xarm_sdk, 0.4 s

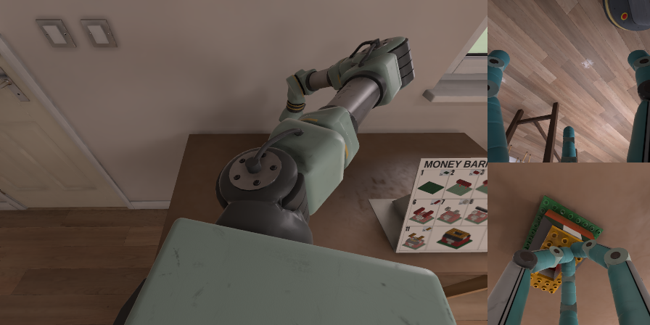R -6 -730 859, 0 0 -100, -61 79 0, 0, tips 0 -2 141, 10 5 144, -10 5 144. L 51 606 1086, 0 0 -100, 0 -100 0, 142, tips 0 82 147, 71 -41 147, -71 -41 147. Base. Head -78 47. Camera 38 -78 1402, 14 -66 -73, -98 -21 0
right.set_servo_cartesian([-5.8, -730.2, 859.1, -179.8, -0.1, -142.1])
right.set_gripper_position(0)
right.move_thumb(0.0, -1.9, 140.9)
right.move_index(9.8, 4.9, 144.1)
right.move_middle(-9.8, 5.1, 144.0)
left.set_servo_cartesian([50.9, 606.4, 1085.7, -180.0, 0.1, -0.1])
left.set_gripper_position(850)
left.move_thumb(0.0, 82.0, 146.6)
left.move_index(71.1, -41.0, 146.5)
left.move_middle(-71.1, -41.0, 146.5)
base.move(0.0, 0.0, 0.0)
head.move(-77.8, 47.2)

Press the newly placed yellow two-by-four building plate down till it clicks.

right.set_servo_cartesian([-5.2, -728.5, 837.7, -179.8, -0.1, -142.1])
right.set_gripper_position(3)
right.move_thumb(0.0, -6.1, 145.3)
right.move_index(5.7, 2.7, 145.7)
right.move_middle(-5.7, 2.8, 145.5)
left.set_servo_cartesian([50.8, 607.4, 1085.3, -180.0, 0.1, -0.1])
base.move(0.1, 0.1, 0.0)
